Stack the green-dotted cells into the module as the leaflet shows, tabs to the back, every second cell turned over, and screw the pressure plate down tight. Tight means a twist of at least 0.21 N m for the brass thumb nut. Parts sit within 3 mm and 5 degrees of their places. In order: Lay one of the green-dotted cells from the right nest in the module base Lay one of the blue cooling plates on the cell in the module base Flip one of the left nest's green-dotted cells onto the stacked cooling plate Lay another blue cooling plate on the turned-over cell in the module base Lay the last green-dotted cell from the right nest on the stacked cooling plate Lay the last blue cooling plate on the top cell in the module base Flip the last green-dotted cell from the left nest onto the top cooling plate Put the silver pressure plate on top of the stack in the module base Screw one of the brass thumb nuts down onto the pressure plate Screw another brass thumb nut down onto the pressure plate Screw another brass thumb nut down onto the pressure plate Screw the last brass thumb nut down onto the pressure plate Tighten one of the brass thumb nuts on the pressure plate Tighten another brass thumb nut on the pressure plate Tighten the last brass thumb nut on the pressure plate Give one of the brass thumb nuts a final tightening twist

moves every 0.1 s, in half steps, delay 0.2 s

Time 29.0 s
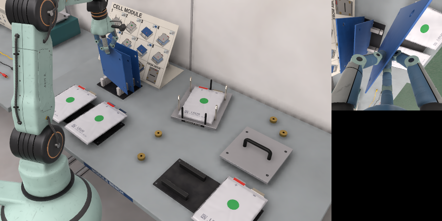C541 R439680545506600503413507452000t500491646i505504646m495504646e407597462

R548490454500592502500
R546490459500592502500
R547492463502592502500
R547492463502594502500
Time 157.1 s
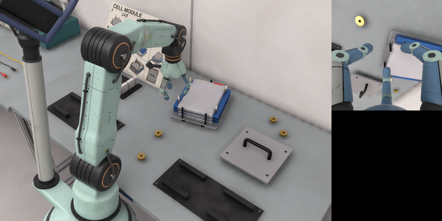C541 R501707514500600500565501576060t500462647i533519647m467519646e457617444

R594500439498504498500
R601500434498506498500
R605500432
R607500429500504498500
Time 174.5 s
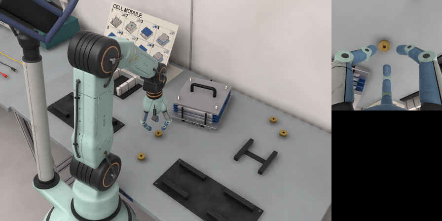C541 R483732494500600500413500549045t500470647i526515647m474515647e451614435

R506536501
R502534500
R502528498
R502520498
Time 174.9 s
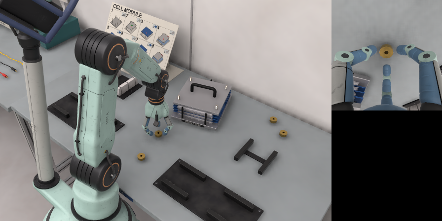C541 R485741495500600500413500550045t500470647i526515647m474515647e455616442

R500512500
hold
R500502500
R500502500i500501500
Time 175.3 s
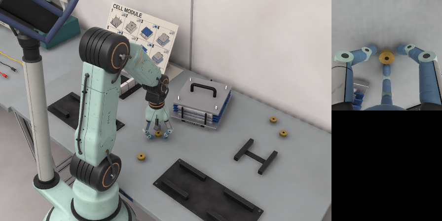C541 R485744494500600500413500550045t500470647i526514647m474515647e456616444

hold
Rt500506500i496498500m504498500
hold
Rt500506500i496498500m504498500
Rt500506500i496498500m504498500
Rt500506500i496498500m504498500
Rt500506500i496498500m504497500
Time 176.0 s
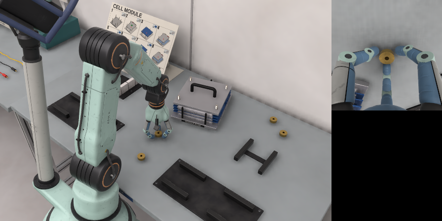C541 R485744494500600500413500550036t500475647i523513646m477513647e456616444

Rt500506500i496498500m504497500
R498498500500498502500t500501499i500499500m504497500
R500474502502482500500t500502499i499499500m501500500
R503444506505462495500t500506497i494496497m505497497
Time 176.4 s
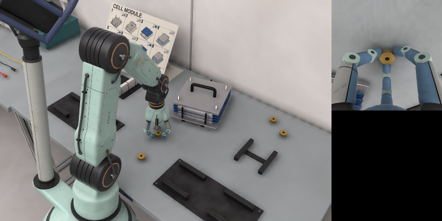C541 R485743494501600500413500550027t500480647i520512647m481511647e456616443

R506418513507446493500t500510496i488493495m510494495
R512408525507436491500t500512495i485492493m513492493
R521420545503428493500i486492493
R530438566499426496500
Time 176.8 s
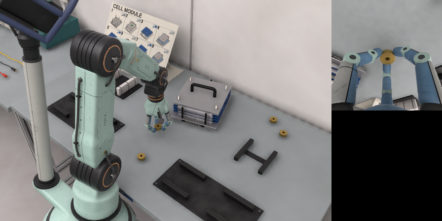C541 R485732496503600504404502526025t500482647i519511647m482510646e451614435

R541462587494426499500
R545482594490426501500i488492494
R545494596490430503500
R541500587494438503500
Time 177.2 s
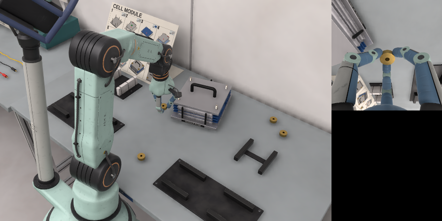C541 R493718512503600504406504465024t500482646i518511646m482510646e456616444

R529502560496456501500
R518500536500474500500
R509498517502486500500
hold
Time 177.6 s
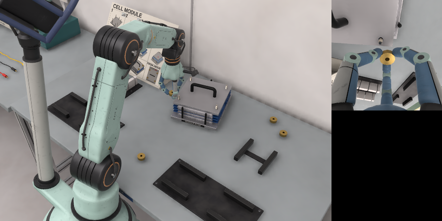C541 R501718528500600499428500431024t500482646i518511646m482510646e463623458

hold
hold
R508502497
R516502496
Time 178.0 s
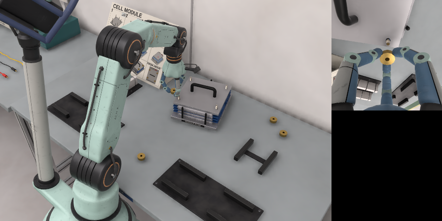C541 R501718529500600500430500428024t500482646i518511646m482510646e463623458

R519502495
R519504493
R513506494
R506506497
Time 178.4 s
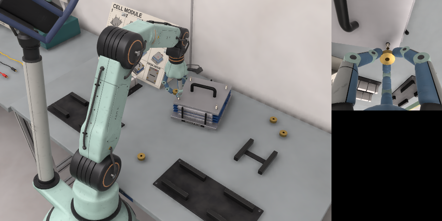C541 R505718528500600500430500428024t500482646i518511646m482510646e465623458

R502508500
R500508500
R500506500
R500506500
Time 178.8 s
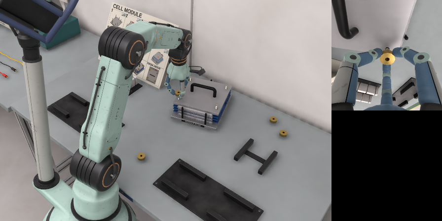C541 R506720528500600501430500428024t500482646i518511646m482510646e465624459

hold
hold
hold
R500508500
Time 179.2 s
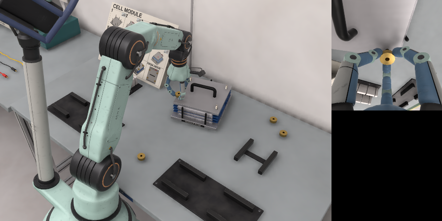C541 R506721528500600500430500428024t500482646i518511646m482510646e465624459

R500514500
R500514500
R500510500500508500500
R498506500500546500500
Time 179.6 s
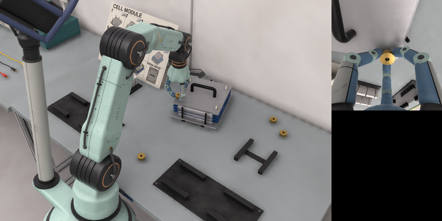C541 R506723528500600500430500428024t500482646i518511646m482510646e466624460

R498504500500588500500
R500504498498606500500
R500504498498610500500
R500504498500610500500
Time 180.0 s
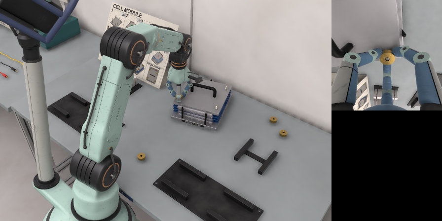C541 R506723528500600500403500476023t500482647i519510646m483511646e466624460

R498504498500610500500
R498504498500610500500i486494494
R500504498500610502500
R500502500500610502500
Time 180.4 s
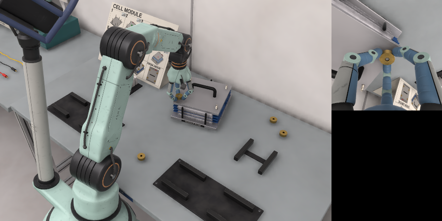C541 R506723527501600500417500555023t500482647i518510646m483510646e466624460

R498502500500610500500
R498504500500610500500
R498502500500610500500
R500502500500612500500
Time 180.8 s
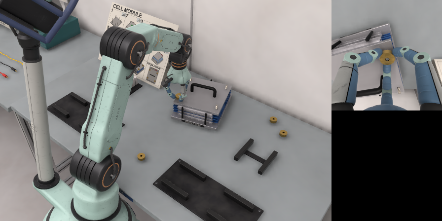C541 R506723527500600500474500597024t500482647i518511646m483510646e466624459

R500502500500610500500t500510496m512491494
R500502500500608500500
R500502500500610500500
R500502500500610500500
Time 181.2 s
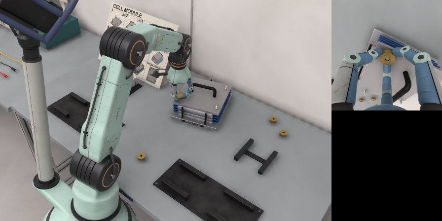C541 R506723527500600500555500584024t500482647i518511646m483510646e466624459

R500502500500610500500
R500502500500610500500
R500502500500610500500
R500502500500610500500
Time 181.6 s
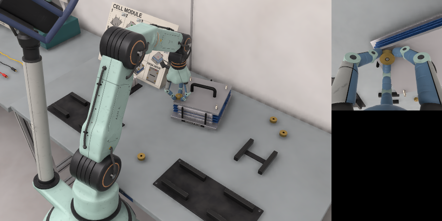C541 R506723527500600500599500516024t500482647i518511646m483510646e466624460

R500502500500610500500
R500502500500610500500
R500502500500610500500
R500502500500610500500
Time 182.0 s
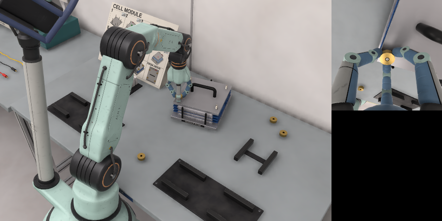C541 R506723528500600500571500429024t500482647i518511646m483510646e466624460

R500502500500608500500
R500502500500610500500
R500502500500602500500
R500502500500564500500
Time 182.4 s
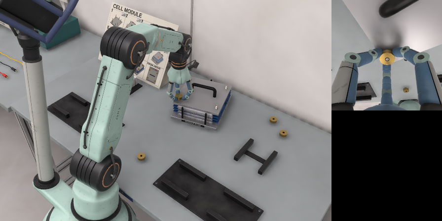C541 R506724528500600500496500400024t500482647i518511646m483510646e466625460

R498502500500522500500
hold
hold
R498502500500496500500t500508497i490495495m508493496
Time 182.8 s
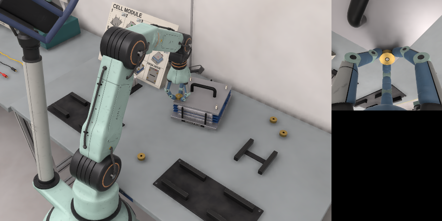C541 R506724528500600500467500405024t500482647i518511646m483510646e466624460

R498502498500486500500t500503499i496498499m503498499
R498502498500446500500t500499500i501500500m499501500
R498502500500406500500t500497500i503502500m498502500
R500502500498386500500t500495500i505503500m496503500
R500502498500382500500t500491499i507504500m493505500
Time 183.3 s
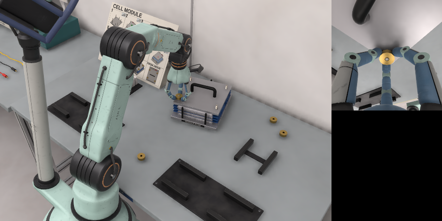C541 R506724528500600500494500400026t500480647i519511647m481510646e466624460

R500500498500384500500i504502500m495503500
R500500500500388500500
R500500502500386500500t500499500
R500500500500386500500t500501500
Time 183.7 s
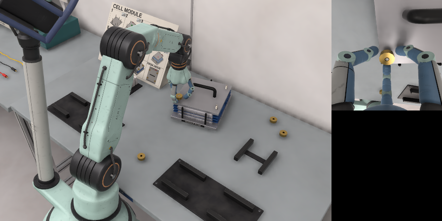C541 R506724527500600500573500432041t500471646i525514646m476514646e466624460

R500500500500384500500
R500500500500386500500
R500500500500388500500
R500500500500388500500
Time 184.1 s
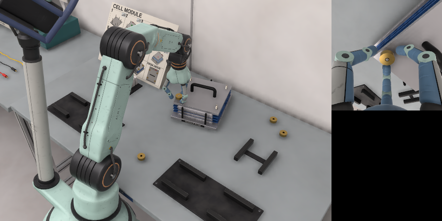C541 R506724527500600500600500502041t500471646i525514646m475514646e466624460

R500500500500386500500
R500500500500386500500
R500500500500384500500
R500500500500386500500
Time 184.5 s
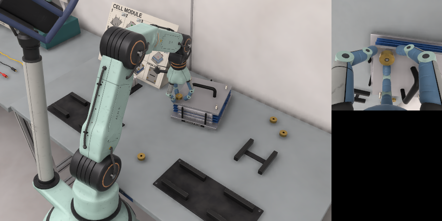C541 R506724528500600500555500584041t500471646i525514646m475514646e466624460

R500500500498386500500
R500498500498386500500
R500500500500388500500
R500500500500386500500
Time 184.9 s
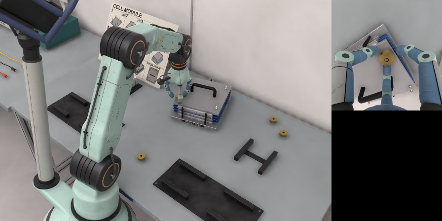C541 R506724528500600500471500596041t500471646i525514646m475514646e466624460

R500500500500386500500
R500500500500386500500
R500500500500386500500
R500500500500386500500
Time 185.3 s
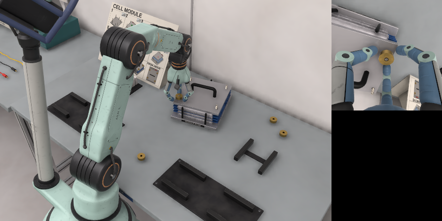C541 R506724528500600500408500539041t500471646i525514646m475514646e466624460

R500500500500388500500
R500500500500394500500
R500500500500434500500
hold
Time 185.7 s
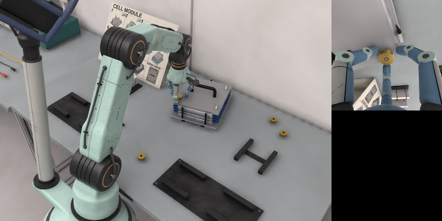C541 R506724528500600500410500456041t500471646i525514646m475514646e466625460

hold
R500500500502500500500
hold
R500500500500500500500
